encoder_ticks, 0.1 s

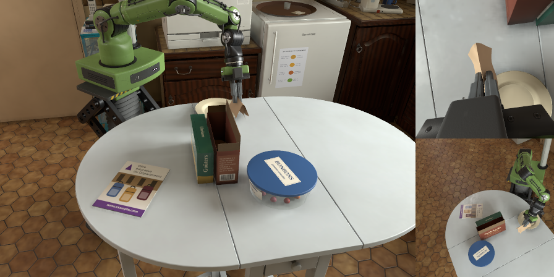R joints -7 67 48 81 69 8 37, 515 120 95, 33 -30 -90, -69 -72 -1, 7. Torso joints 199. Camera 1062 -866 690, -47 68 -57, 82 57 0
1966,2808,2594,2968,2832,2145,2473,7,199

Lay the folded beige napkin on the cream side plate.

1960,2771,2600,3122,2823,2133,2612,5,199
